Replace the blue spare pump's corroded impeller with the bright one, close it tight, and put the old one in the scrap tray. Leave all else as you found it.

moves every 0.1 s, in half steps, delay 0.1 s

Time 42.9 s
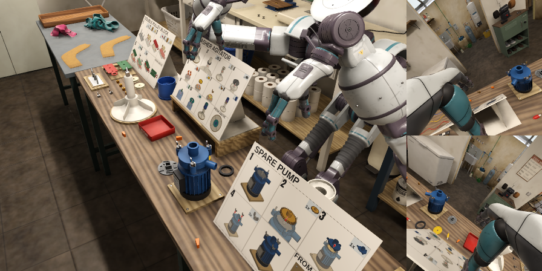C536 R499624559500600500419500441119t521487652i530630654m506630655e491642658 L552623436500600500581500559119t521514652i530370654m506370654e645653429

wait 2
L500502500
R500502500e502498504 Le504498501
Re503496508
Re505492510 Le509494503
hold
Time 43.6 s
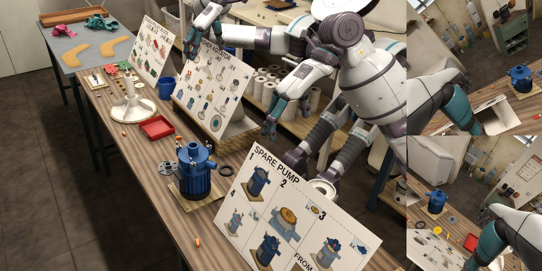C536 R499624559500600500419500441119t521487652i530630654m506630655e491641659 L552623436500600500581500559119t521514652i530370654m506370654e646653429

Re506490511 Le513490501
Re506488514 Le514490502
Re507484515 L500500500e517488502
Re507488515 Le514490502
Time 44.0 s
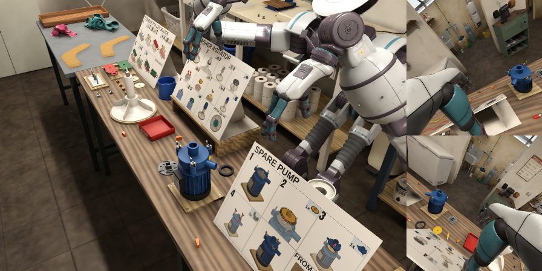C536 R499624559500600500419500441119t521487652i530630654m506630655e492639661 L552623436500600500581500559119t521514652i530370654m506370654e648651429

R500502500e509484517 Le517488502
Re509482520 Le518486504
Re509482520 Le518484504
Re509482520 Le518484504
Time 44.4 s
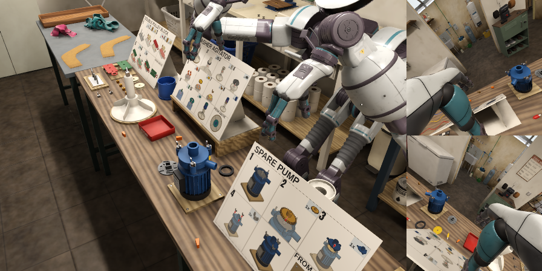C536 R499624559500600500419500441119t521487652i530630654m506630655e494636664 L552623436500600500581500559119t521514652i530370654m506370654e652649430

Re509480520 Le520484505
Re510478521 L500502500e523482505
R500502500e512476522 Le523480505
Re512476522 Le521480506
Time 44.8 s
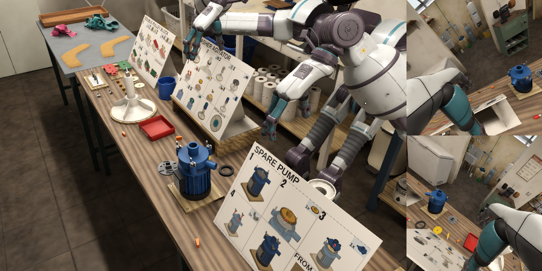C536 R499624559500600500419500441119t521487652i530630654m506630655e496632668 L552623436500600500581500559119t521514652i530370654m506370654e656645431

Re512474522 Le521478506
R500502500e513474521 Le523478505
Re512474519 Le521478506
Re512474519 Le521478506
